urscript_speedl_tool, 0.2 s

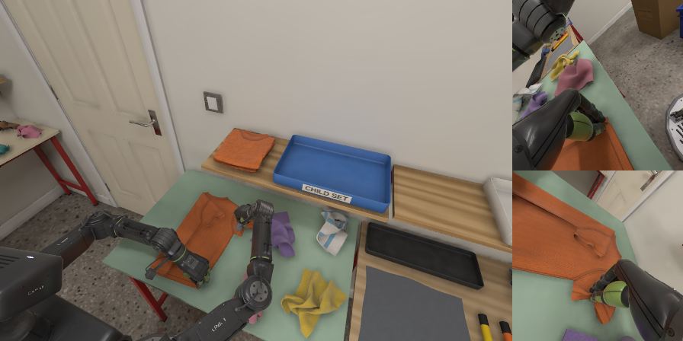R -57 906 649, 1 100 2, -70 -1 72, 0, tips 15 39 126, 22 51 126, 3 49 126, -13 48 122, -28 49 109. L -208 907 400, 0 100 1, -93 0 38, 0, tips 15 -39 125, 22 -52 126, 4 -50 126, -12 -47 121, -28 -49 109. Base. Camera 923, 0 67 75, 100 0 0

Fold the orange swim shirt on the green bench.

speedl(in_tool([0.004, 0.013, -0.040, -0.02, -0.33, -0.01]), a=5) # right
rq_move(255) # right
set_thumb([0.015, 0.090, -0.060]) # right
set_index([-0.006, -0.050, -0.030]) # right
set_middle([0.005, -0.025, -0.015]) # right
set_ring([0.000, 0.000, 0.000]) # right
set_little([0.000, 0.000, 0.000]) # right
speedl(in_tool([-0.001, 0.002, -0.020, -0.02, 0.04, 0.00]), a=5) # left
rq_move(254) # left
set_thumb([0.015, -0.090, -0.055]) # left
set_index([-0.009, 0.050, -0.025]) # left
set_middle([0.003, 0.028, -0.014]) # left
set_ring([0.000, 0.000, 0.000]) # left
set_little([0.000, 0.000, 0.000]) # left
set_base([0.000, 0.000, 0.00])
